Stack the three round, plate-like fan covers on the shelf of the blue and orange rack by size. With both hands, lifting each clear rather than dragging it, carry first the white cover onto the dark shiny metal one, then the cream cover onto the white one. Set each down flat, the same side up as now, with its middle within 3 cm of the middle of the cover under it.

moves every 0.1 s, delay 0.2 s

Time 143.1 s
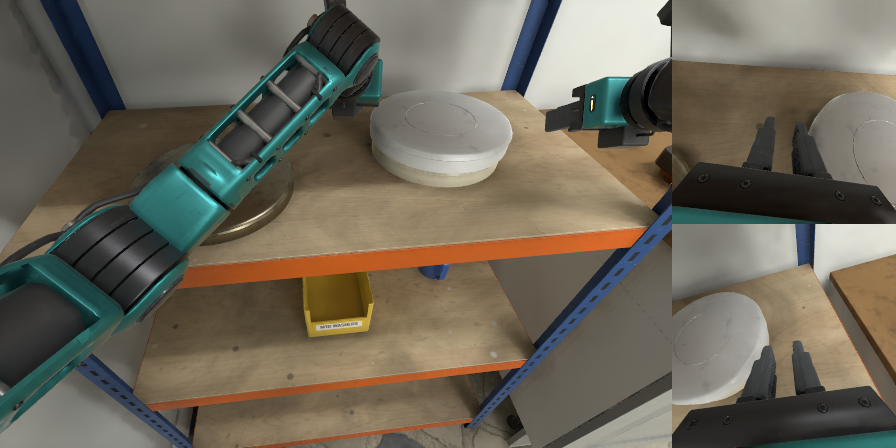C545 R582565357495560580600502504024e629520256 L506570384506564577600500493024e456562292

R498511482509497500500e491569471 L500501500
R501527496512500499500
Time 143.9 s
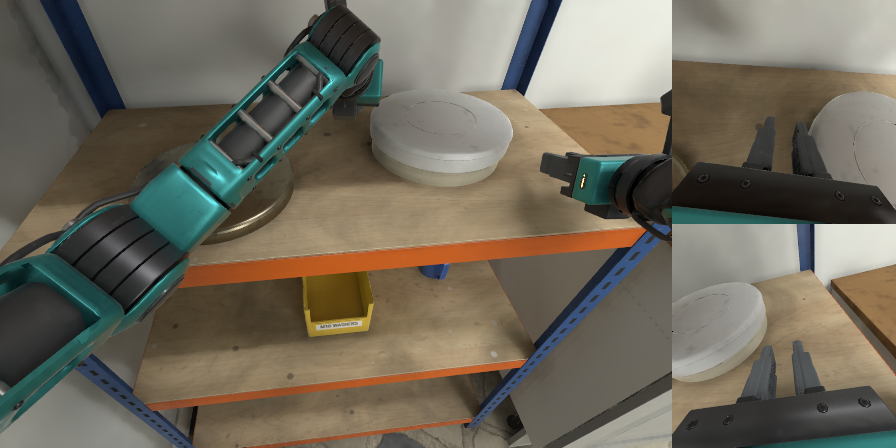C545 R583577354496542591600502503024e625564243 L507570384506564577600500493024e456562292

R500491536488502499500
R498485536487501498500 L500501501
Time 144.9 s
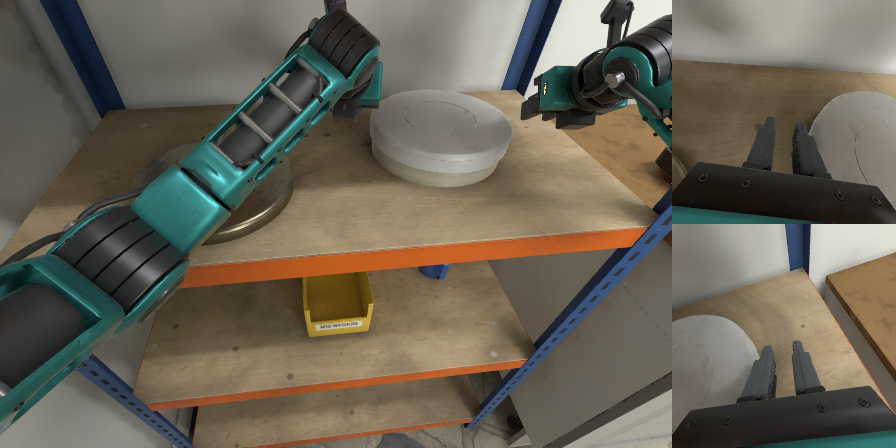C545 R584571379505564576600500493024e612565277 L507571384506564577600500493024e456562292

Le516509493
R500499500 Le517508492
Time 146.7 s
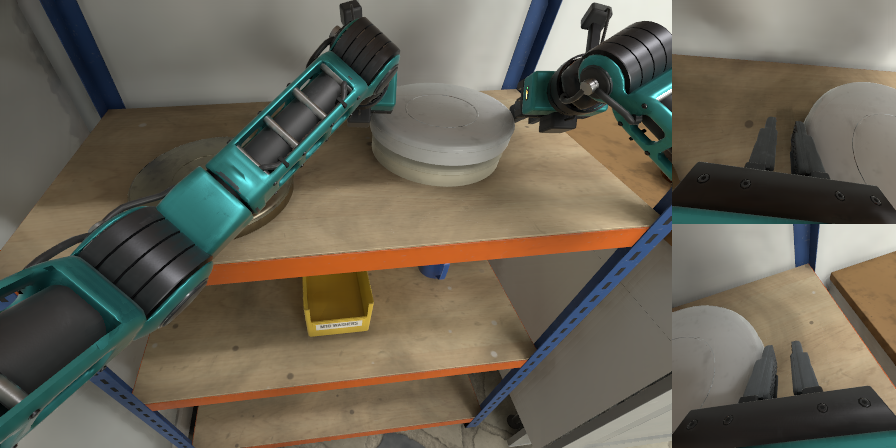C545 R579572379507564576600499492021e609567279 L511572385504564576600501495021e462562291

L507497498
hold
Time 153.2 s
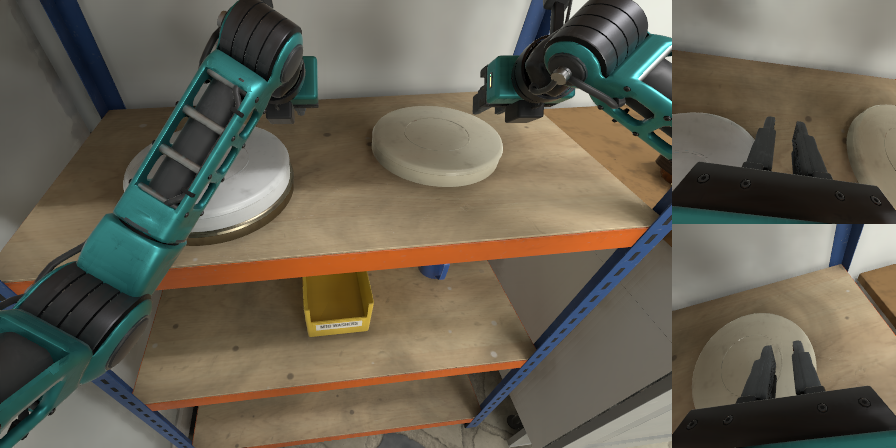C545 R563567375501564577600500499024e611557283 L486567376499564577600501500024e447573287

R531518503500505500500 L537519518501506500500e514484507
R529518503500505500500 L534518516500506499500e514482507
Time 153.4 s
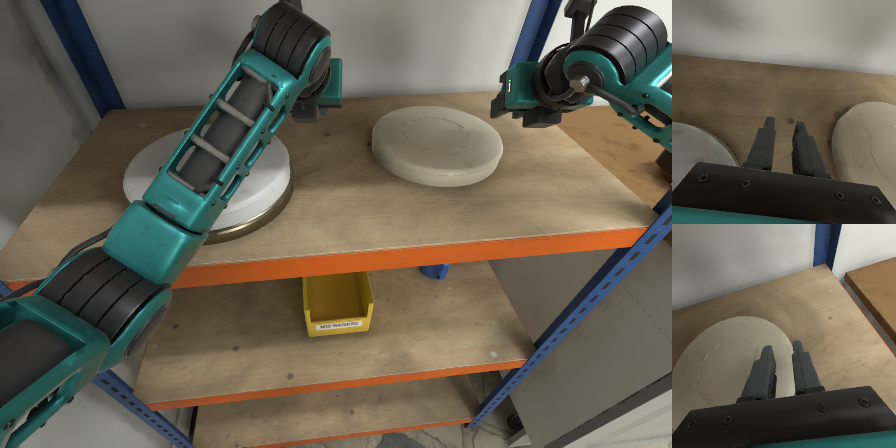C545 R571570376504564577600500495024e614556280 L495569380504564576600500495024e452570289

R517511502 L520511509e507488505
R505503501 L505504503
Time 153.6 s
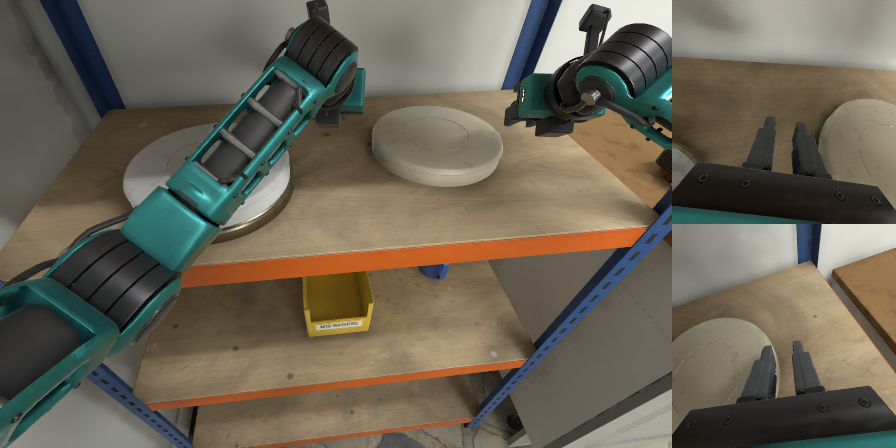C545 R578574377507564576600500491024e616556277 L503574384506564577600501491024e455566290

hold
hold
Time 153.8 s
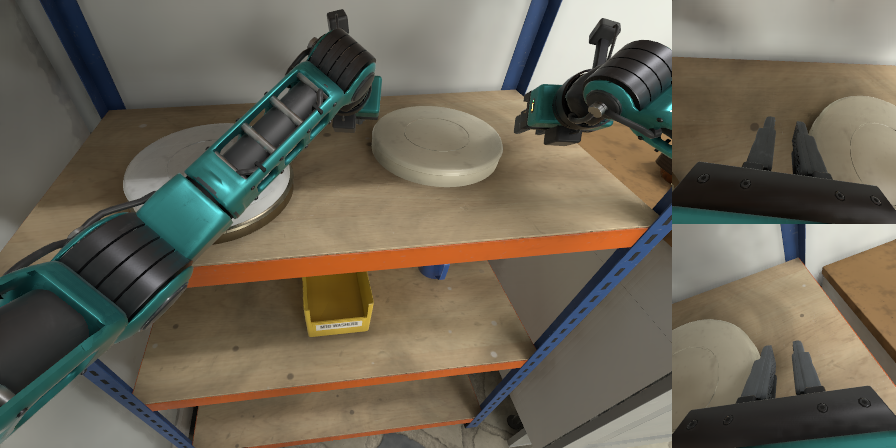C545 R582577377509564576599500488024e617557275 L508576386509564576599500488024e457563291

R498510500 L502510500
R496519500 L504519500
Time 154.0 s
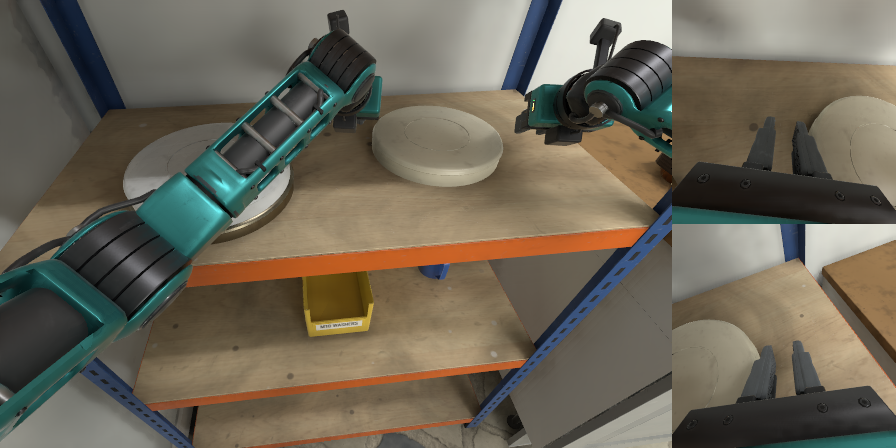C545 R583576377509564576599500488024e617556275 L508576386509564576599500488024e457563292

R493518501 L508518500
R489512502 L511511499
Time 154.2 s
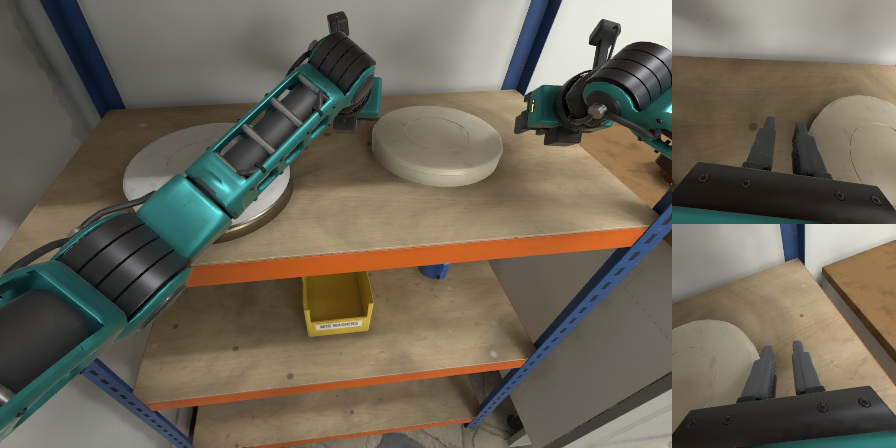C545 R582578377509564576599500488024e617557275 L508578386509564576599500488024e457564291

R489506501 L511505498
R491502501 L509502499
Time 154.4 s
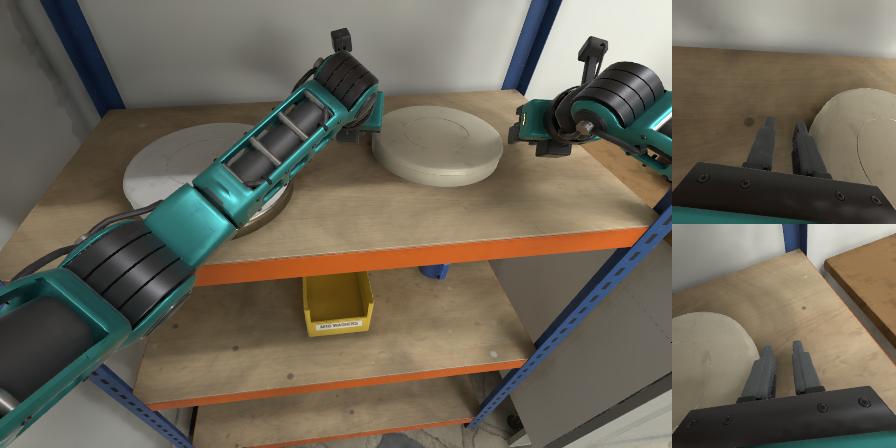C545 R581582377509564576599500488024e616559275 L510582386509564576599500488024e458565290

R492497501500500500500 L508498499
R492493501 L507493499
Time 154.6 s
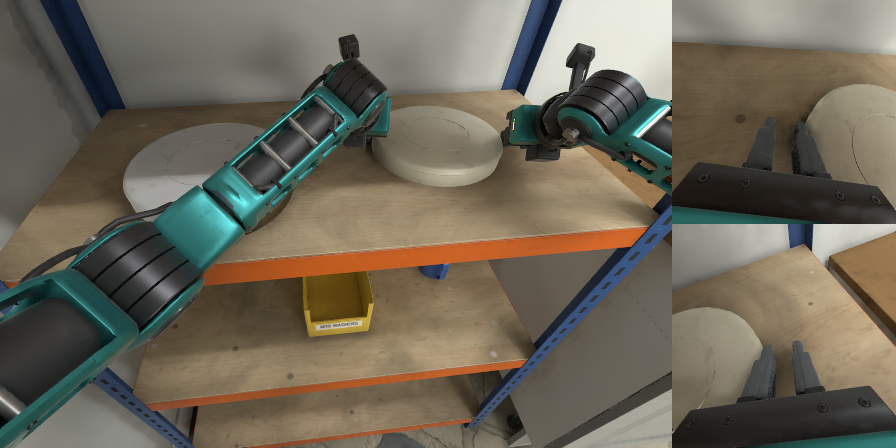C545 R579584378509564576599500488023e615560276 L512583386509564576599500488023e460565290

R492484501 L507484498e501491504
R493479500 L508477497e498486506
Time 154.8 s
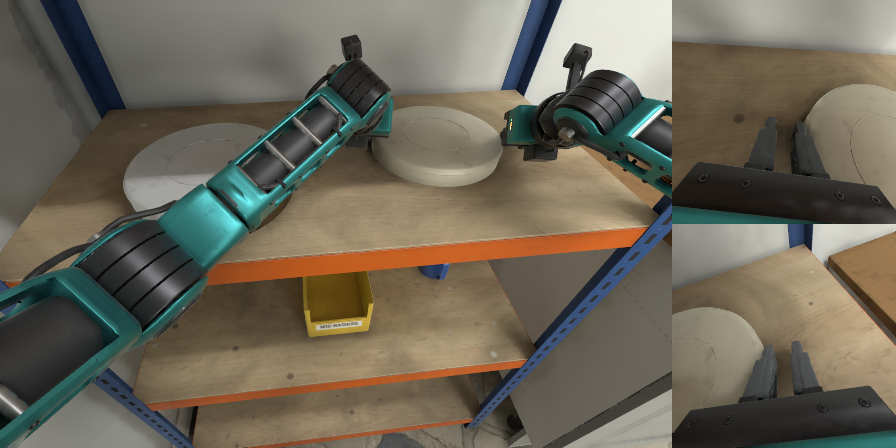C545 R578583378510564576599499487022e614560276 L512583386508564576599500489022e460564290

R493485499 L508483497e499489505
R493493500
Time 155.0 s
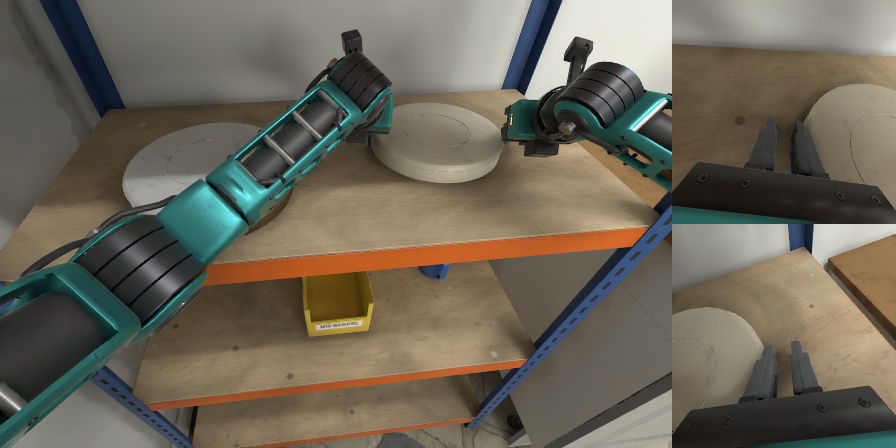C545 R578581378511564576599499487021e614560277 L512581386508565576599501489021e460563291

hold
R493498500
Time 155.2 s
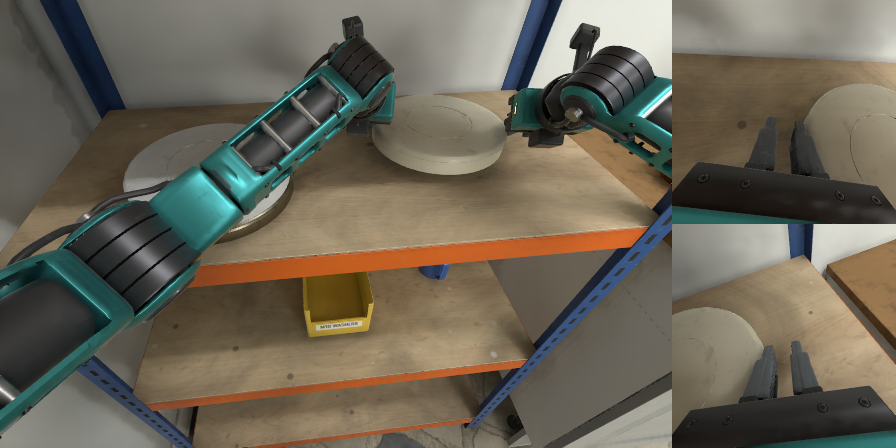C545 R578578378511564576599499487021e614559278 L513578386508564576599501489021e459561292

R490496499 L505494497
R477485498500497501500 L492483491501499499500
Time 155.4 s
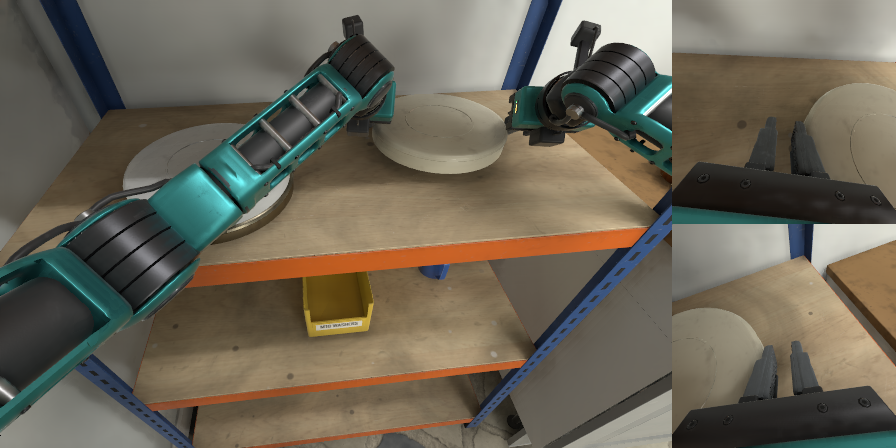C545 R578577378511564576599499487021e614558278 L512578386508565576599501489021e459560292

R463472496500494501500 L477471484500496499500
R454469494501493502500 L468468479500495498500
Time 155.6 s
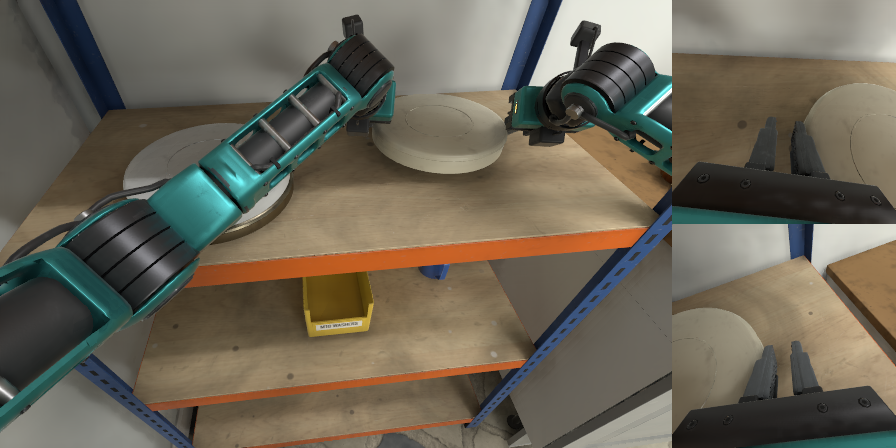C545 R578577378511564576599499487021e614559278 L512577386508565576599501489021e459560292

R452474494501492502500 L466473478501494498500
R449484494500492501500 L463483477500494499500
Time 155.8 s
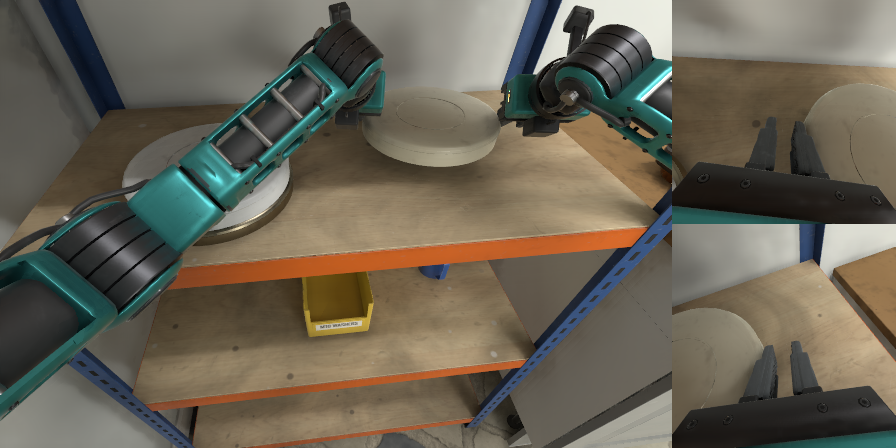C545 R571572377508565576600498491021e612558281 L506572383505565576600501493021e453562293

R445491493500491501500 L460492476500493499500
R444495493501491501500 L459496475500493499500
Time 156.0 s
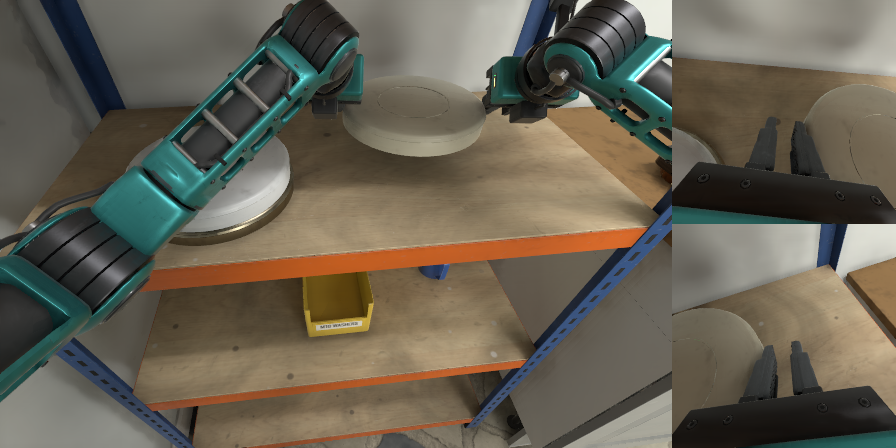C545 R563566376504564576600499495021e608557285 L497566378502564577600500498021e446563292

R444497492501491501500 L459497475500493499500e473515488
R443497491500491502500 L459497475500493499500e474514487
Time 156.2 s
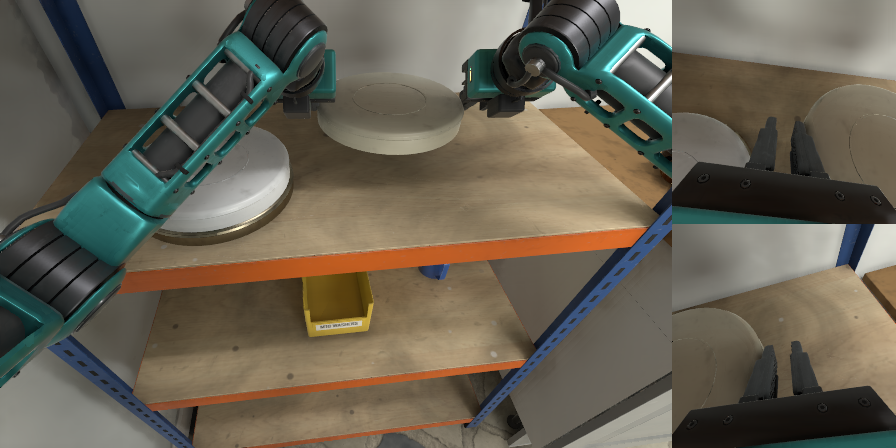C545 R552564375500565576600499501021e604558289 L486565373497564577600501503021e439566291

R443497491500491502500 L459497475500493499500e473511486
R442497491500491501500 L459498475500493499500e472509485
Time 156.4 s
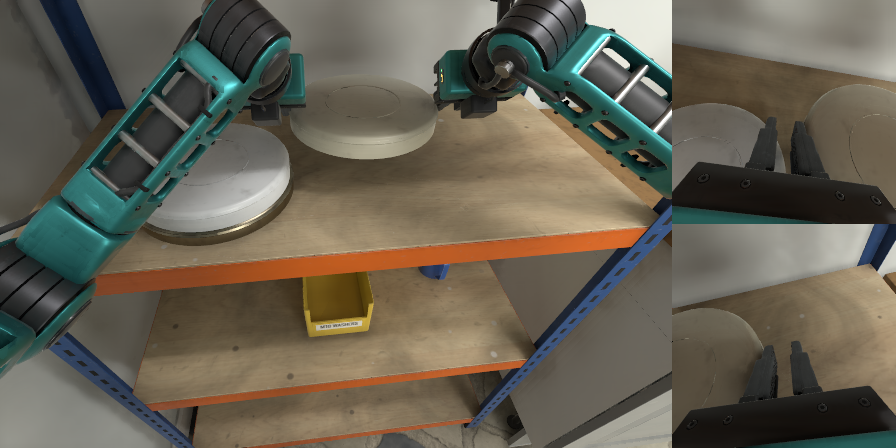C545 R542564374496564576600498507021e599559292 L476564368493564576600500509021e432570288

R445498491501491501500 L462499477500494499500e475508485
R463498493 L478499486500496500500
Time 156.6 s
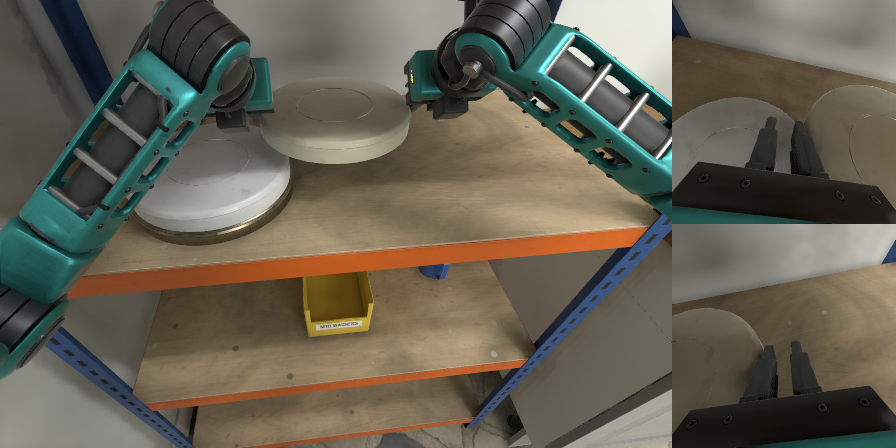C545 R531564372491565576599499513021e593560296 L466564363488564576599500515021e425572285

R483498496500497502500
hold
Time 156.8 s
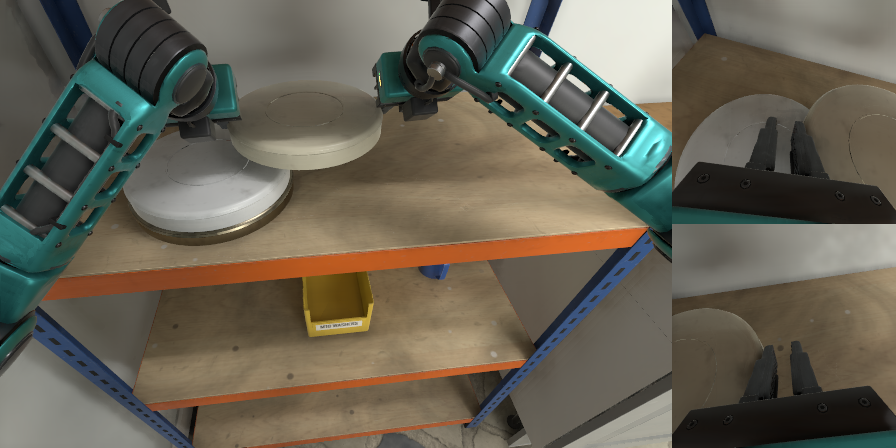C545 R520564371487565575598498518021e587560299 L456564358484564575598500520021e419574281

hold
R492498497
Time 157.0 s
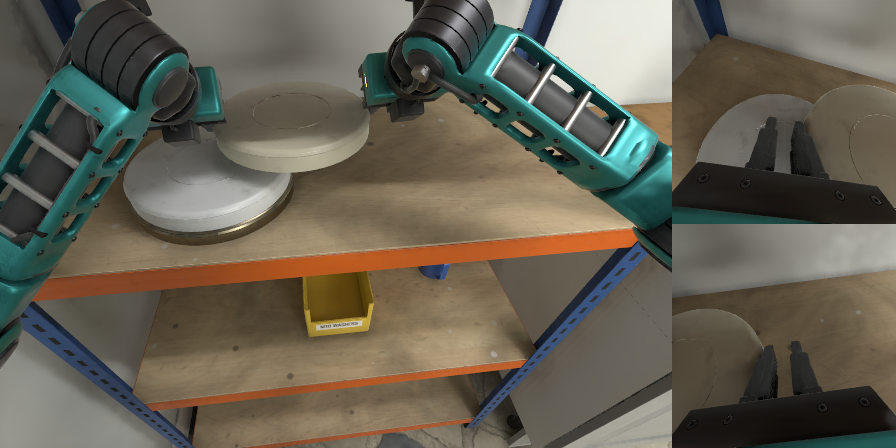C545 R518564371486564575598498520021e585560300 L453564357483564575598501522021e418574280

Le509505500
Le521514498
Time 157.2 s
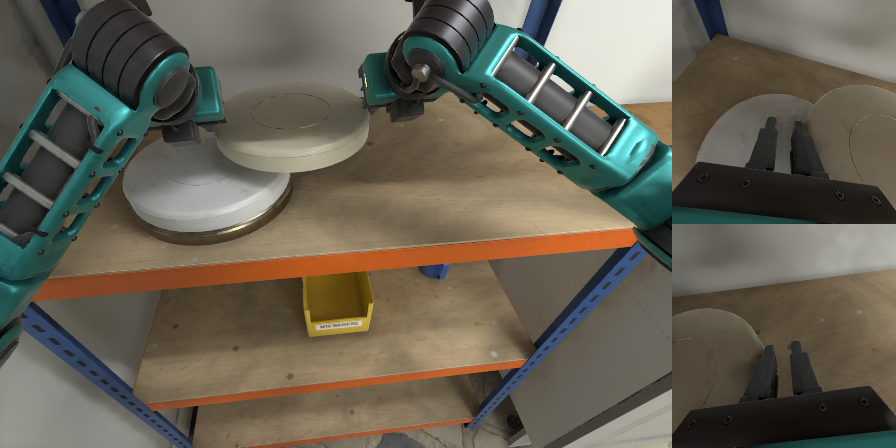C545 R518564371486565575598499520021e585560300 L453564357482564575597501522021e418574280

Le531520496
Le535520495
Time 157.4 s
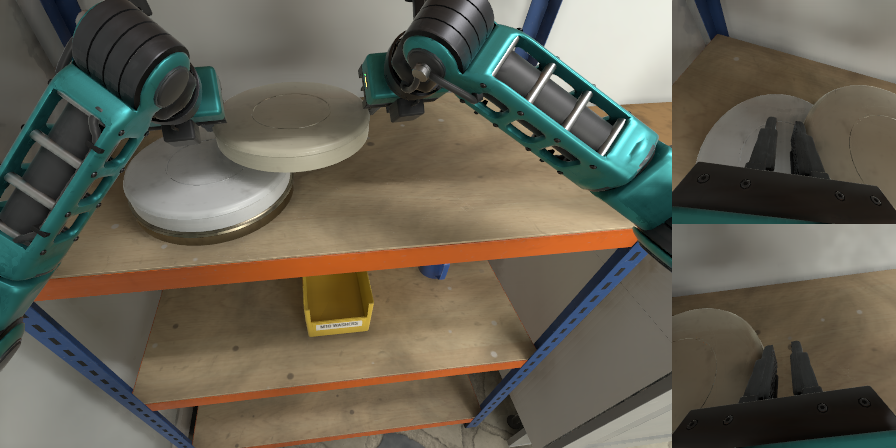C545 R518564371486565575598499520021e585560300 L453564357482564575597501522021e419575280

Le537518495
Le538515495
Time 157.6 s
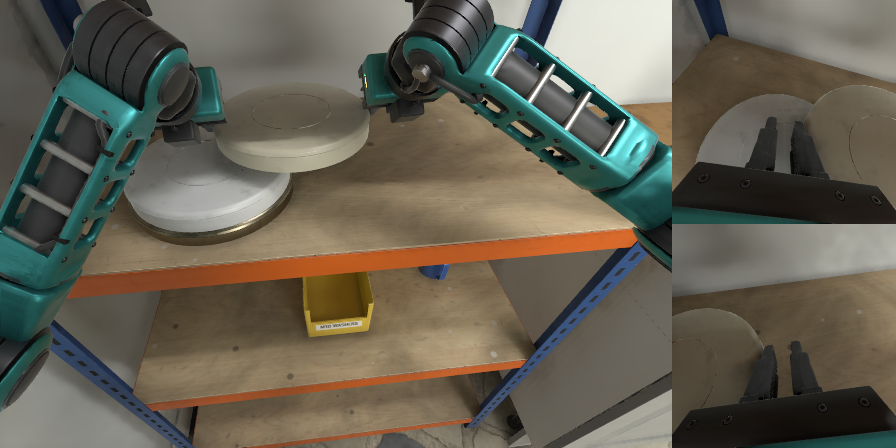C545 R518564371486565575598499520021e585560300 L454564357482564575598501522021e425579279

Le536512495
hold
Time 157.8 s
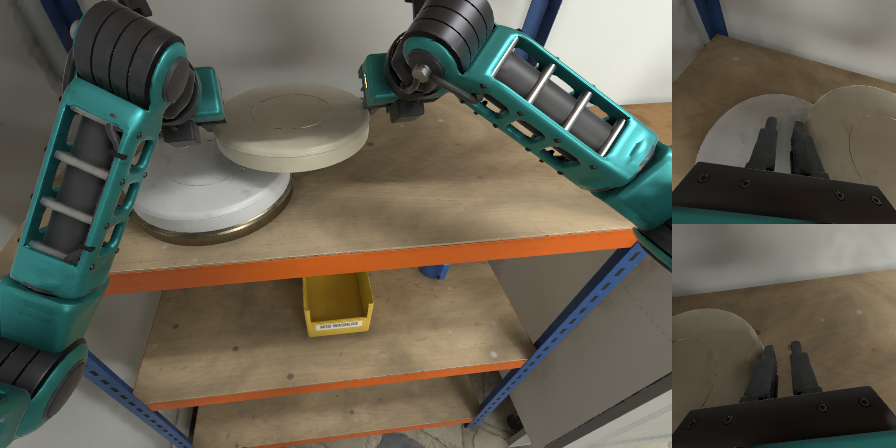C545 R518564371486565575598499520021e585560300 L454564357483564575598501522021e432583278

hold
hold
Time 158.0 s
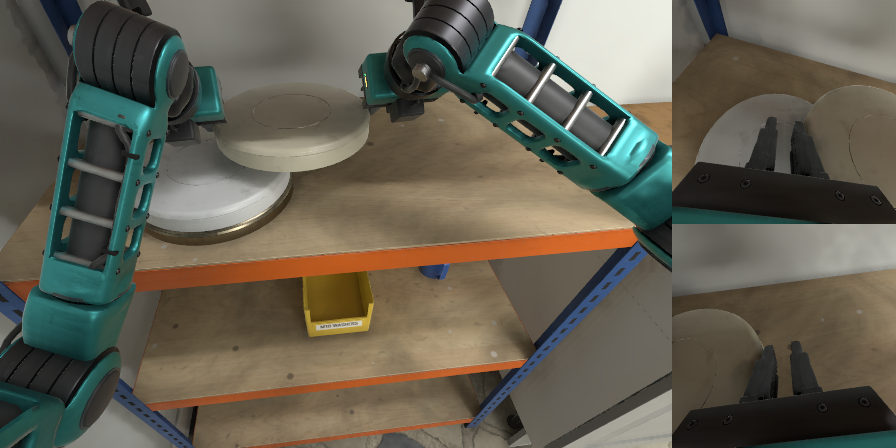C545 R518564371486565575598499520021e585560300 L454564357483564575598501522021e439586277

L506498500
hold
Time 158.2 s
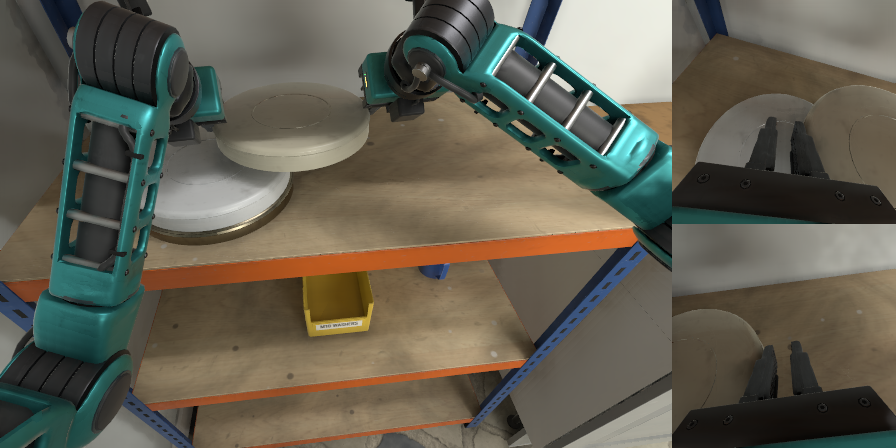C545 R518564371486565575598499520021e585560300 L454564357482564575598501522021e440586276

R486498496500498501500 L500498497500500499500
R471498494500495501500 L486499490500498499500e496505494
R458498492501493501500 L474499484501496499500e491508490
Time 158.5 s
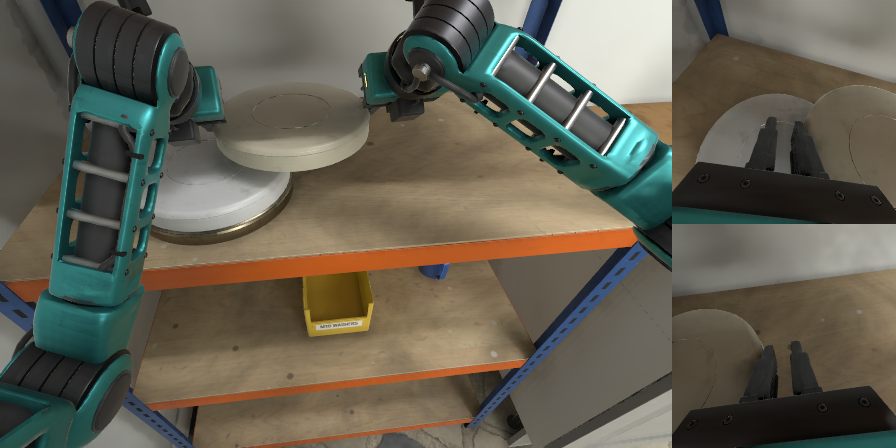C545 R518564370486565575598499520021e585560300 L453564357482564575597501522021e440586276

R453499492501493502500 L469499482501495499500e487508490
R453499492500493502500 L470500482500495499500e481505490
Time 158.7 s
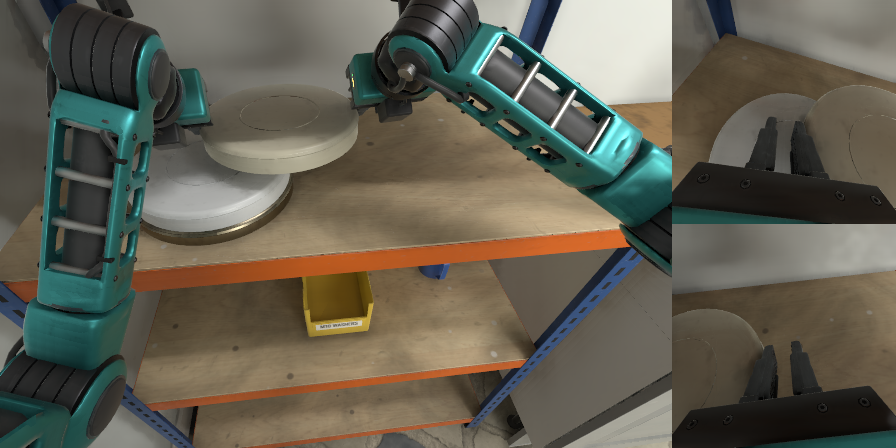C545 R512564370483565574597499523021e583560301 L448564354480564574597501525021e439587275

R454499491500493501500 L472500483500495499500e473502490
R457500491500493501500 L473501484501495499500e475502489
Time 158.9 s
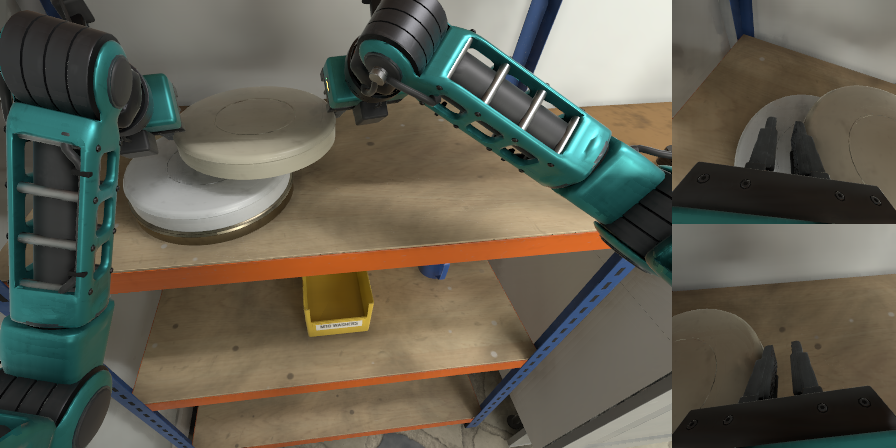C545 R503564369480565574596499528021e577560303 L440564350477564573596501529021e436589273

R460503491500494502500 L477505486500496499500e482505487
R467506492500495502500 L483507490500497500500e483504487
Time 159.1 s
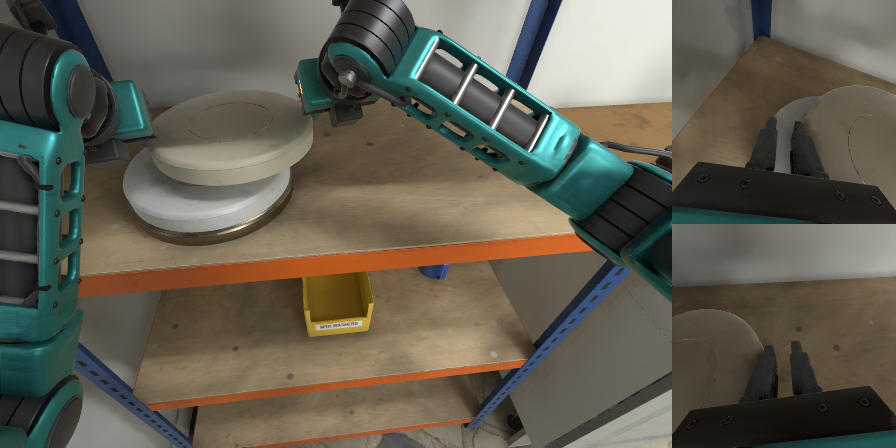C545 R495565368477565573595498532021e572560304 L433564346474564572594500534021e429590270

R478508494 L492509494e485503488
R487509495500497501500 L500510498e491503491
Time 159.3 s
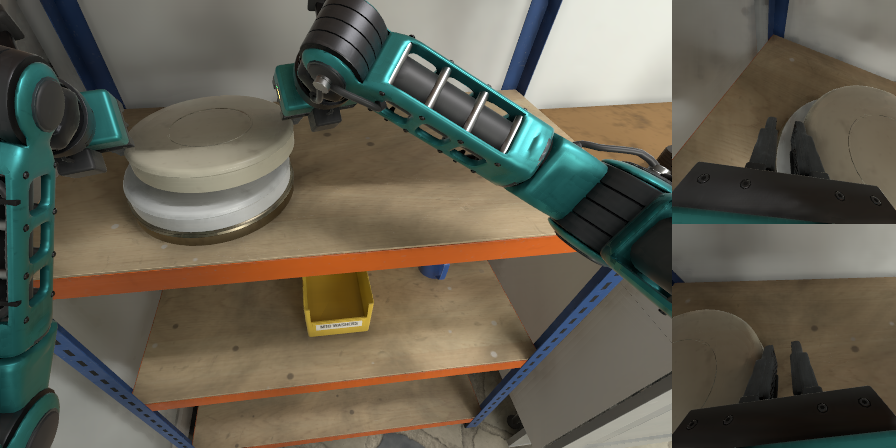C545 R488566367474565572594499535021e567560305 L427566343472564571593500537021e425591267

R492508495 L505510500500500499500e497504493
R493507496 L506507501
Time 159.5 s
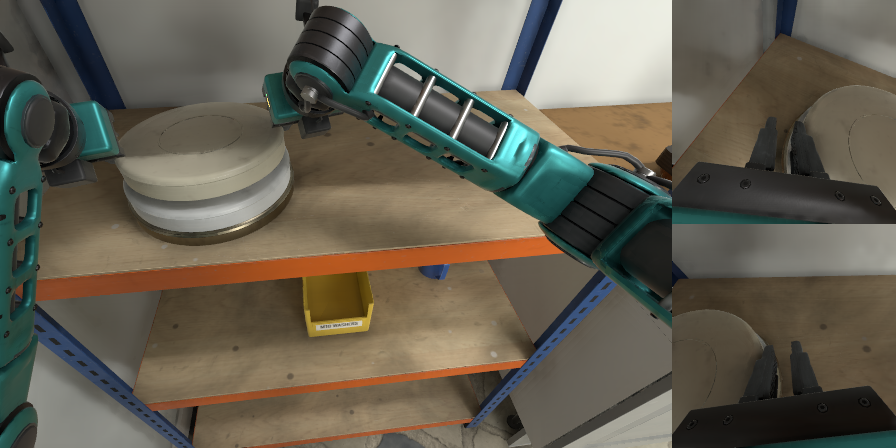C545 R486568367473565572593499536021e565561305 L425568342470564571593501538021e421591264

L505503501
hold
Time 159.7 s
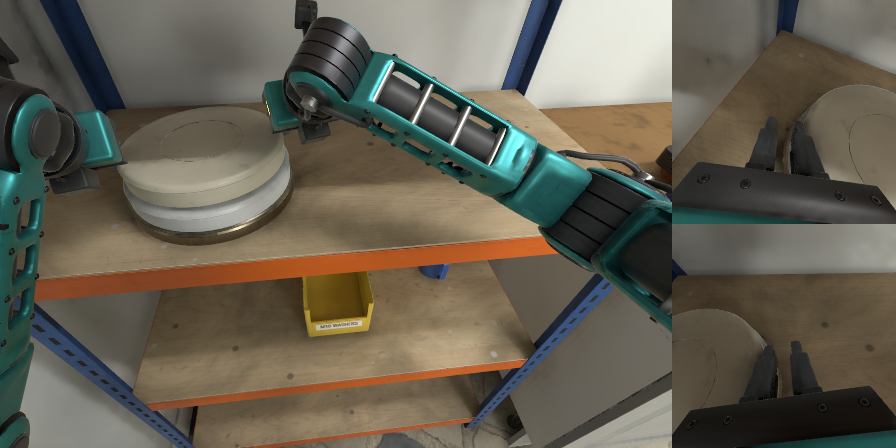C545 R485570367473565571593498536021e565562305 L424570342470564570592501539021e420592263

hold
R498499498 L501499499
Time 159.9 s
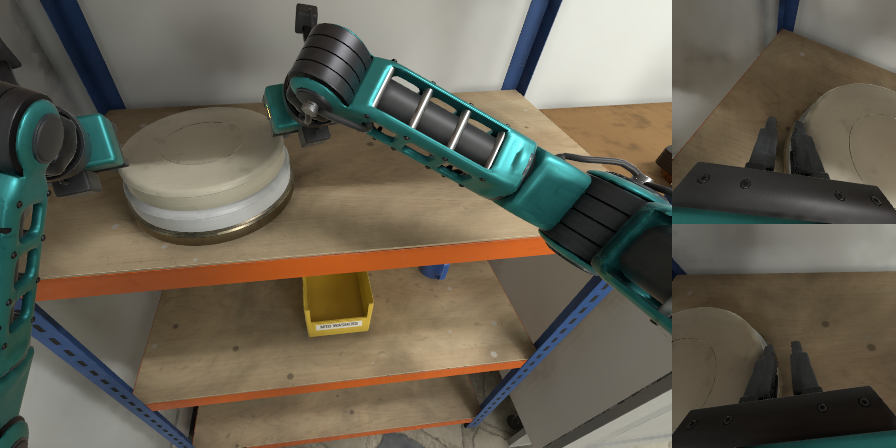C545 R485571367473564571593499537021e565562305 L424570342470564570592501539021e420593262

R503498500 L496498497
R507497502 L492498496
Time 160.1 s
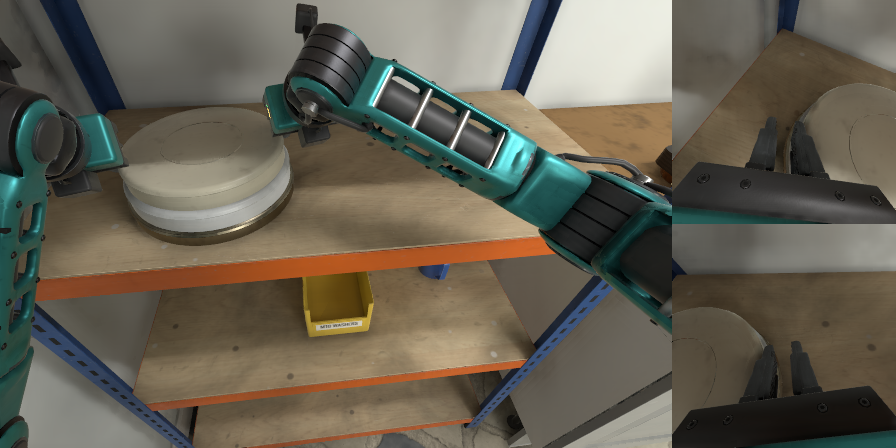C545 R485571367473564571593499537021e565562305 L424570342470564570592501538022e420593262

R510494502500500501504 L489495495501500500504e488498495
R509483495501501501500 L491483495506499499500e489496498
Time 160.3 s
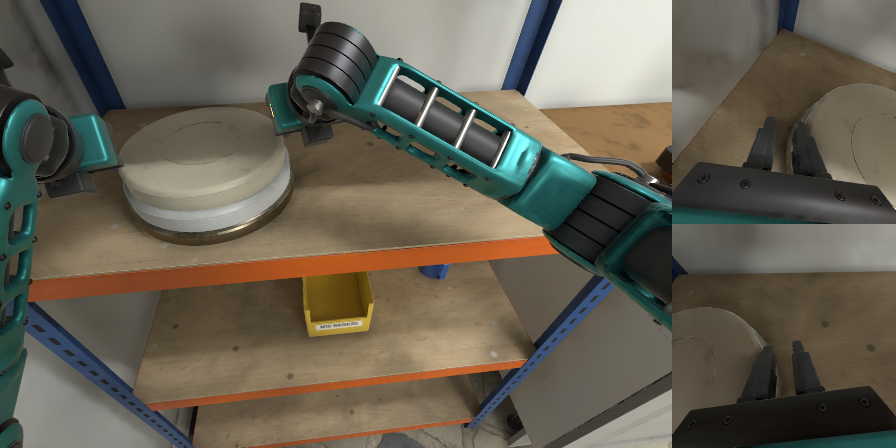C545 R486570367472564571593499538024e566562304 L423570341471564571593500538024e419593261

R507472485502502501513 L495470495511497499513e494496503
R507472478502502500500 L498468495511497500500e499496506
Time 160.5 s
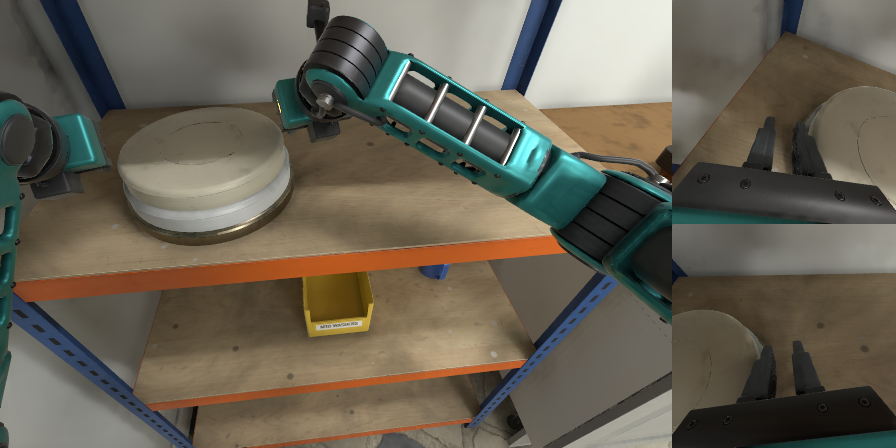C545 R488568367471564571593500537025e568562304 L421568340471563572593499538025e416592260

R509479476501502500517 L499472496510498500515
R515486476501502501500 L501477496509498499500
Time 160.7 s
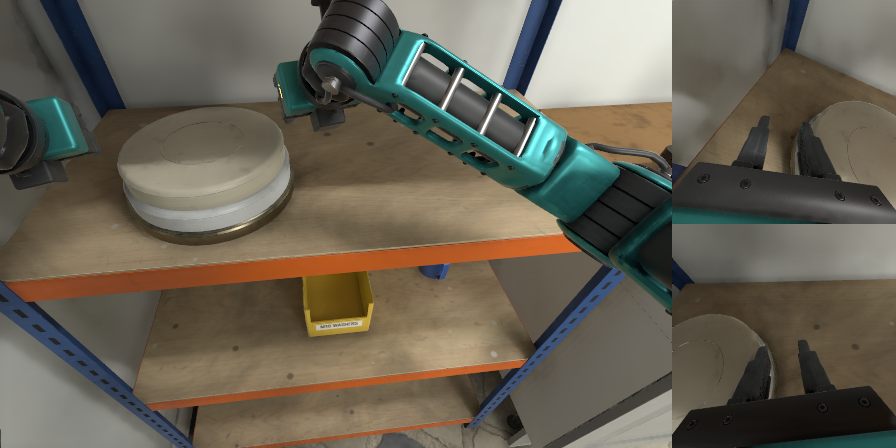C545 R490561363472562573593500536037e569560305 L420561339470556577592495540037e415591261

R522491477502502501523 L502480496508498499520
R528495477502502500500 L504482497508498500500
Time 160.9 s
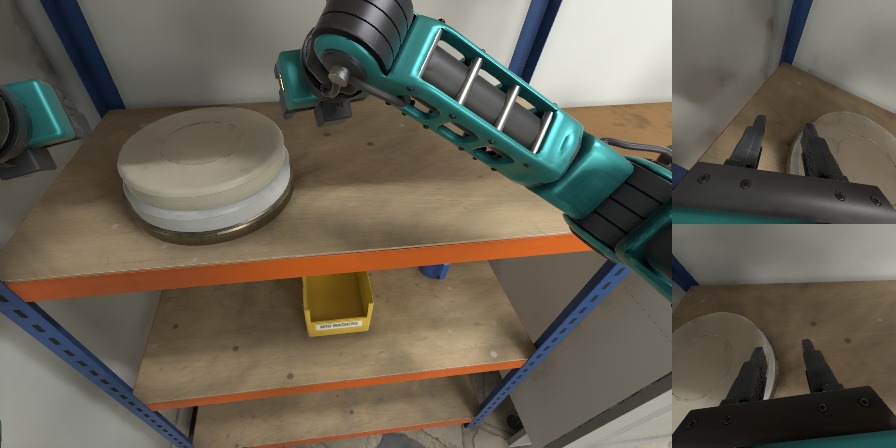C545 R492557357473562574594500535050e570559305 L420555338469551580591492541050e415590262

R533496478501502500520 L505482497508498500520
R537497479 L506482496508498499500
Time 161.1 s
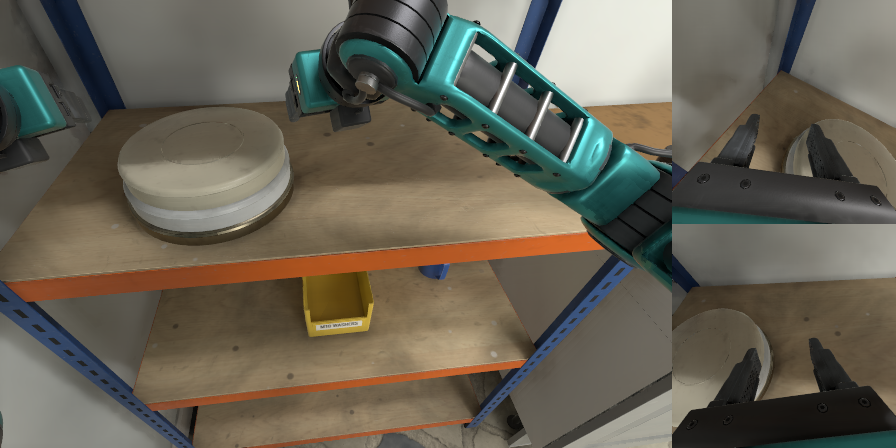C545 R497556352473560575594500534067e574559304 L420551337468546583590489541065e415590263

R540498480500501500517 L506482495508498500519e507500505
R540500482501501500500e540498480 L507483496508498500500e507500505
